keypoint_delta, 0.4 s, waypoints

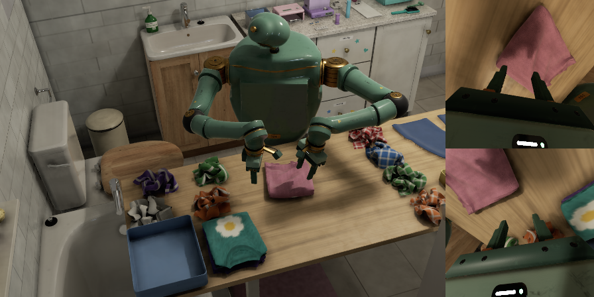R 40 1119 1265, 0 99 10, -21 10 -97, 52. L 226 1149 1303, -21 97 7, -51 -17 84, 52. Base. Camera 1243, -4 62 79, 100 7 0

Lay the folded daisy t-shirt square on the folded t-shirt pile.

R572565486478492519517503517 L526538458506491527442491506 B500500500
